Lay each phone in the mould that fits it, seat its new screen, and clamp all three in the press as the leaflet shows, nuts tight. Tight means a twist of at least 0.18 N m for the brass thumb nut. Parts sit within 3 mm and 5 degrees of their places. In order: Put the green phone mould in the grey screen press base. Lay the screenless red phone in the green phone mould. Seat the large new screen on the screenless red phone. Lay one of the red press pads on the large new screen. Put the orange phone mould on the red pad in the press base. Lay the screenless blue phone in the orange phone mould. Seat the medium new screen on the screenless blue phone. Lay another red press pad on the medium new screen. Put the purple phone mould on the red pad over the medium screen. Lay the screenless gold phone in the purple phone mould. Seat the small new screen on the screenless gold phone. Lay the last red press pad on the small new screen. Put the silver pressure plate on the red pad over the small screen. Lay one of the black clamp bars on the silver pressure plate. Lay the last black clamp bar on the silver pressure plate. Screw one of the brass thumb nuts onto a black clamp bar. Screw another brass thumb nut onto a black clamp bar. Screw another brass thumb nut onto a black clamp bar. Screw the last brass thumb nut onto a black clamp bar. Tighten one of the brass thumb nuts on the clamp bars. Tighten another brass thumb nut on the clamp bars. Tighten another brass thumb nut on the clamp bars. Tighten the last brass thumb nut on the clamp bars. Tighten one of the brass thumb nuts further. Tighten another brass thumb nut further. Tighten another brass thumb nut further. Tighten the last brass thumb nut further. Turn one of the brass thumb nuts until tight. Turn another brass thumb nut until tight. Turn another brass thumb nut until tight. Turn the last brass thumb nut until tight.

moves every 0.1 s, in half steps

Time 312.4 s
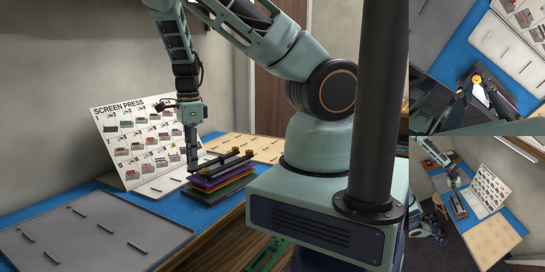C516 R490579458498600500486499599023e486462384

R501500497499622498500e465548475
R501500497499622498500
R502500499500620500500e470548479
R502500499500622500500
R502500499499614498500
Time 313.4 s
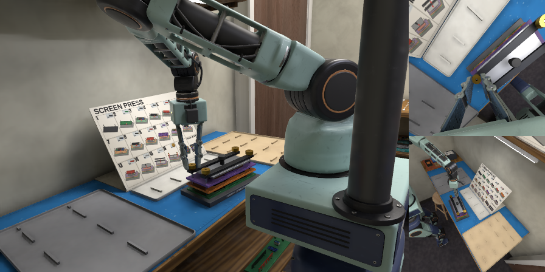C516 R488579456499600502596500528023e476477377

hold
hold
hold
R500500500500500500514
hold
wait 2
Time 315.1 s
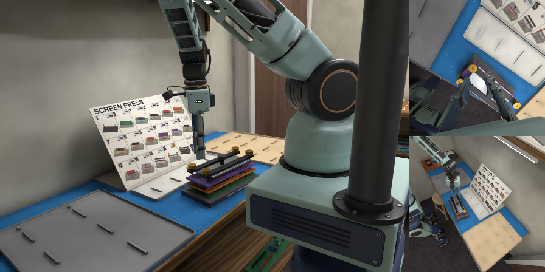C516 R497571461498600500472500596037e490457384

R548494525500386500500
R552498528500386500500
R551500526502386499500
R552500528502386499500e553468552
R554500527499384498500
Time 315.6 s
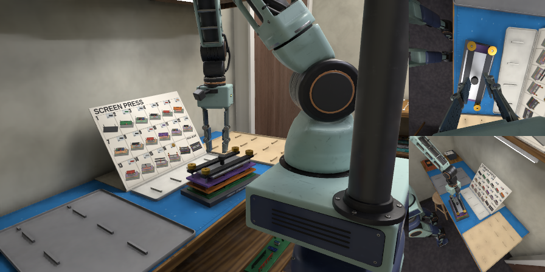C516 R510571470499600498402499521037e506445399

R555500529499386498500
R554500531500388500500
R553500529500386500500e550486542
R553500529500386500500e545490536
R549502527500386500500e544492534
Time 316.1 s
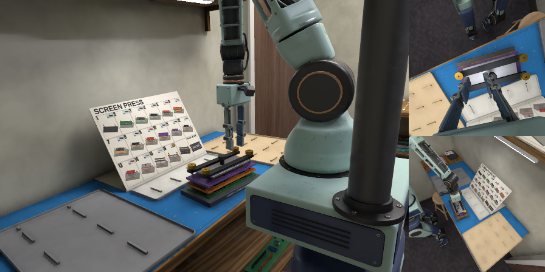C516 R523571478501600498434499425037e520441412

R547502526502386499500e543492532
R542506521502386499500e537496529
R536508518500386500500e534498528
R525514514500388500500e531500527
R519518511500386500500e528502524
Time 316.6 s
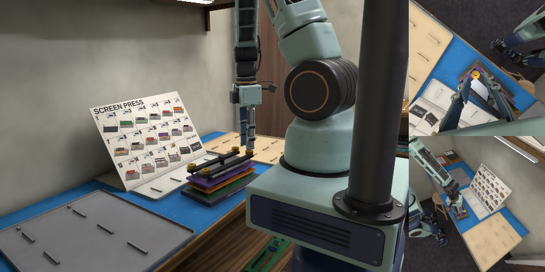C516 R531573481502600500524499403037e530440420

R512520505500386500500e524502521
R505520502501388502500e525502519
R503518501501398502500
R503516501502410499463
R500510500502440499500e524500512
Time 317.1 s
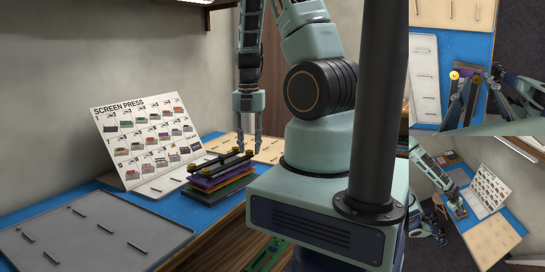C516 R534579480501600502596499472034e536441426

hold
hold
hold
hold
R500500500500500500500
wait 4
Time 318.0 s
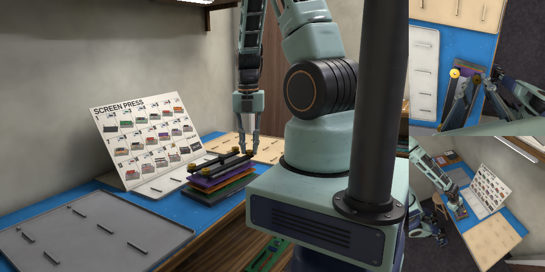C516 R534579480501600502597500476023e538440427

R500500500500550500500
R500500500500600500500
R500500500500618500500
R500500500500618500500
R500500500500620500500e463508494
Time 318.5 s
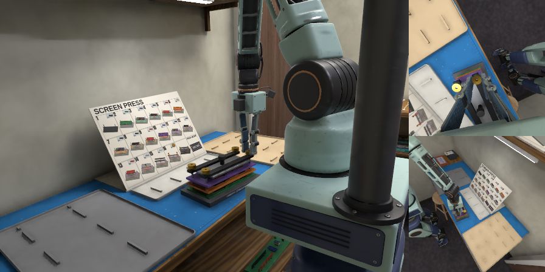C516 R533579481502600501550500413023e533441426

R500500500500620500500
R500500500500620500500
R500500500500620500500
R497500499500618500500e458514492
R497500499500618500500
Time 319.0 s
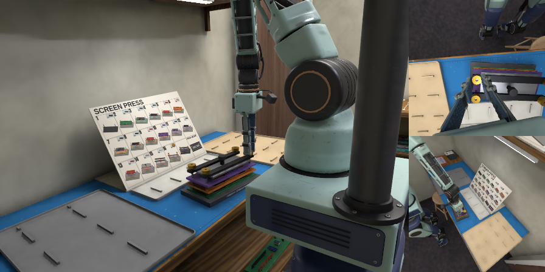C516 R533579483501600499453500412023e523444424

R497500499500620500500
R499502498500620500500e452520493
R499502498500618500500
R499502498500618500500
R499502498500620500500
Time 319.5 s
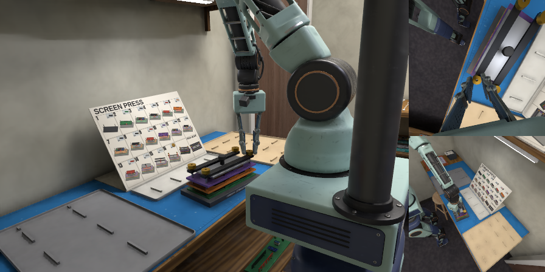C516 R535579484499600499401500515023e511449422

R499500498500620500500e447534493
R499500498498618501500
R499500498500618500500
R499500498500618500500e450540494
R499500498500620500500
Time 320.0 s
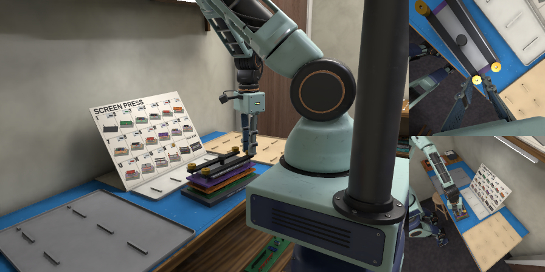C516 R536579482498600500471499596023e498458420

R499500498499620498500
R501500497500618500500e458548496
R501500497500618500500
R499500498500620500500
R499502498498620501500e467546501
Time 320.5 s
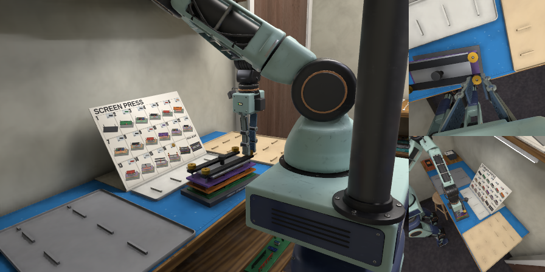C516 R535579481499600502573500568023e487470419

R500502500498620501500
R500502500497620499500
R500502500499612498500e478540500
R500502500500570500500
R500502500500524500500
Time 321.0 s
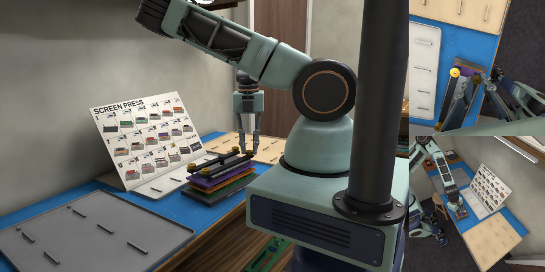C516 R534579480500600502598500478023e481480419

hold
hold
R500502500500500500514
hold
hold
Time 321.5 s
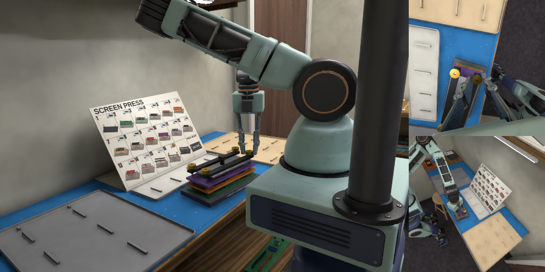C516 R534579480500600502597500476031e481480419

R502500499
R502498499500494500500
R500494500500464500500
R500488500500428500500e513474496
R500484500500402500500e520464495
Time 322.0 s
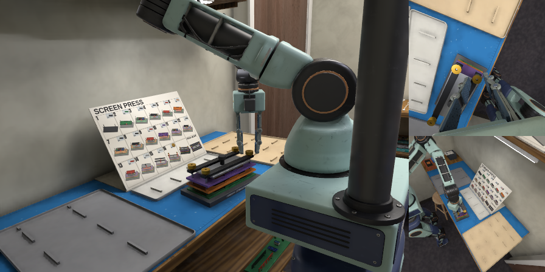C516 R534578480500600502600500503037e482477418

R499484498500390500500e525456492
R493482495500386500500e528450484
R487480488500384500500e530446476
R486478485500384500500e533444472
R485478483500382500500e538442470
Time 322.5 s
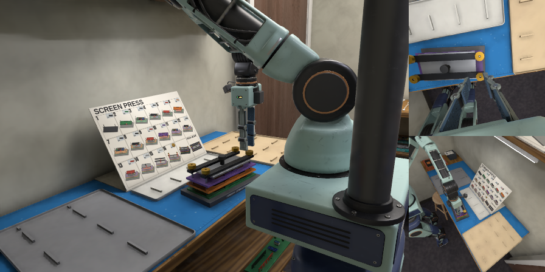C516 R534573479498600501546500589037e490463414

R477486476500382500500e541444466
R469496469500382500500e540448464
R464500464500384500500
R462500465500384500500
R462500465500384500500
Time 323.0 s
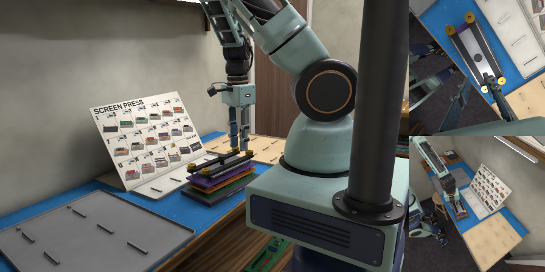C516 R527571474498600500450499587037e502448404

R462500465500384500500
R461500463500384500500e546468481
R462500465499386498500
R462498465499386498500
R463498462498384501500
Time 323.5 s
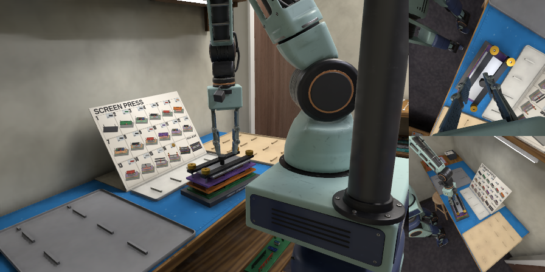C516 R515571465500600499400500496037e516439399

R463498462498382501500
R462500465500384500500
R463502467500386500500e525490496
R469502469498386501500e520494499
R470502471498384501500e519494502
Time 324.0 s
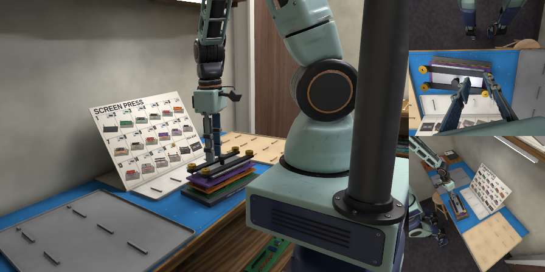C516 R502571454502600500468500405038e525435398

R473504473500384500500e515496504
R480510479500382500500e509498509
R488516486498382501500e502502517
R492520493498386501500
R493522495500384500500
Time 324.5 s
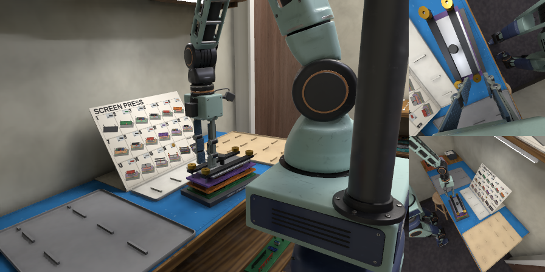C516 R498575447502600501570499429037e527435401

R496518497500384500500
R499514498500384500500
R500512500499396503500
R502512499498414501463
R501508502500448500500
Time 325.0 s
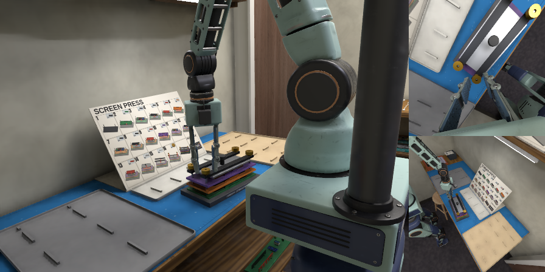C516 R499578446500600501599500512038e528436407

hold
R500500500
hold
hold
hold
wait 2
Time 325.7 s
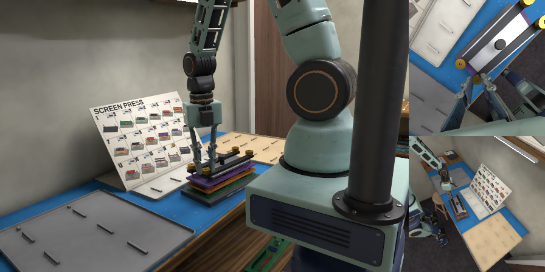C516 R499579446500600502596500528023e528436408

R504500498500546500500e492502488
R504500498500592500500
R504500498500608500500
R504500498500610500500
R504500498500610500500e479502481
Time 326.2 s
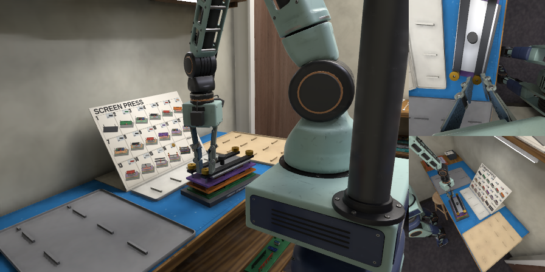C516 R498579446501600502590500456023e525437405

R504500498500612500500
R504500498500612500500
R504500498499612498500
R503500496499612498500
R503500496500612500500e474508475
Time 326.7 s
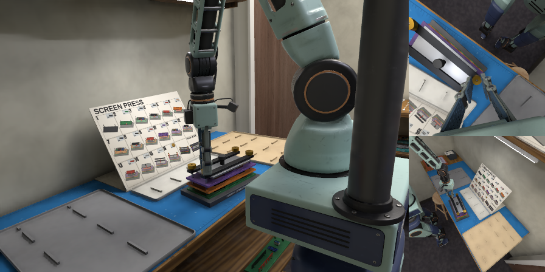C516 R497579448501600500509500400023e520438400

R503500496500610500500
R501500497499610498500
R501500497499612498500
R501500497500612500500e465516471
R501500497500610500500
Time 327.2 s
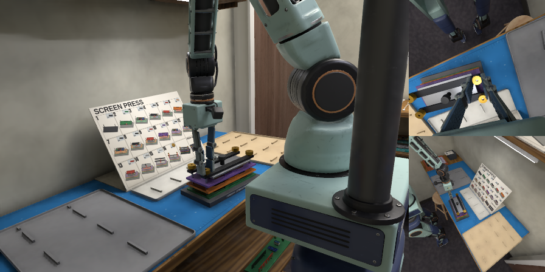C516 R498579449501600499420500441023e512440393

R501500497500610500500
R501500497498612501500e459526467
R501500497498612501500
R501500497499610498500
R501500497499610498500
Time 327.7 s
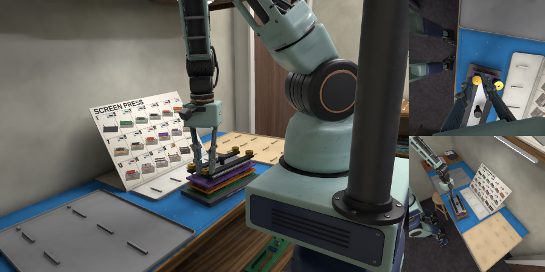C516 R499579449499600499407499537023e502447385

R499500498499612498500e453540465
R499500498499610498500
R500502500500610500500
R500502500500610500500e457546468
R502502499499610498500
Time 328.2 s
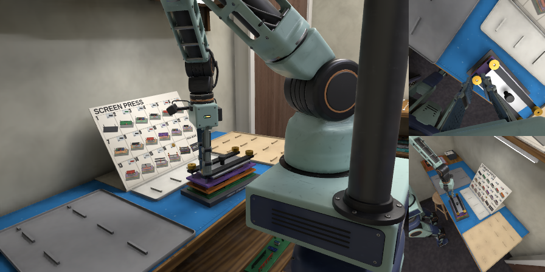C516 R500579447498600500484500599023e491457377

R502502499499610498500
R502502499499610498500
R502502499500610500500e466548477
R504502498500610500500
R504502498499604498500
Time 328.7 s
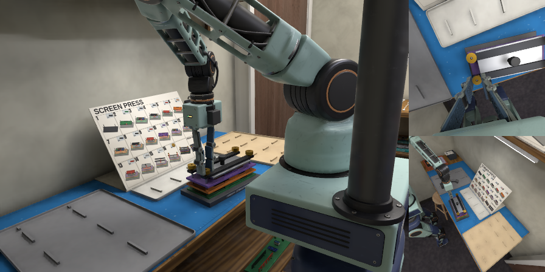C516 R499579446498600502577500564023e482469371

R504502498499578498500
R504500498499550498500
R504500498499536498500e488520495
R502500499499532498500
R502500499499532498500
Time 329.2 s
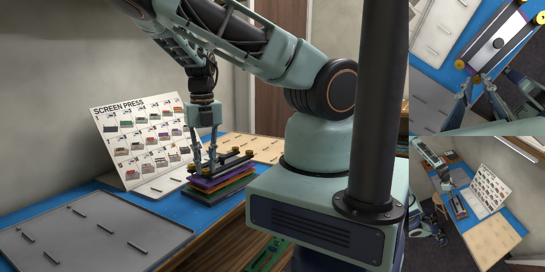C516 R499579446499600502598500520024e479474369

R500500500500496500500
hold
hold
hold
hold
hold
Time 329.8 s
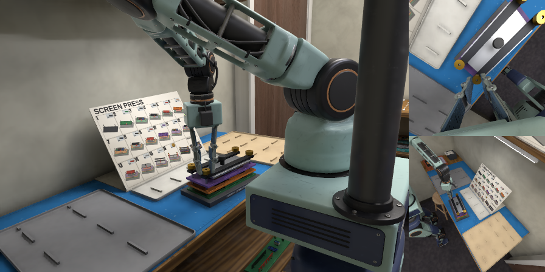C516 R499579446499600502598500522024e479474369

R500500500500510500500
R500500500500520500500
R500500500500518500500
hold
hold
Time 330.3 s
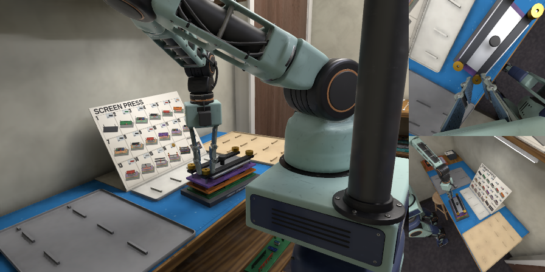C516 R498579446500600502599500513024e479475369

R500500500500502500514
R500500500500502500513
hold
hold
R500500500500494500500
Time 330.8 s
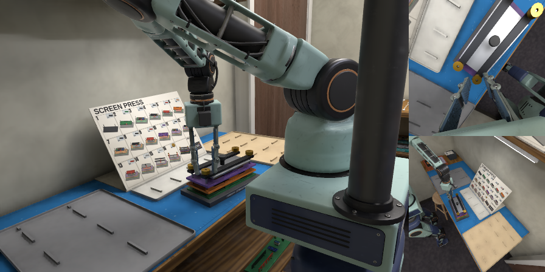C516 R498579446500600502599500513037e479475369

R500494500500464500500e507488501
R500486500500428500500
R502482504500402500500
R504480507500388500500e530450516
R506476513500382500500e536446522
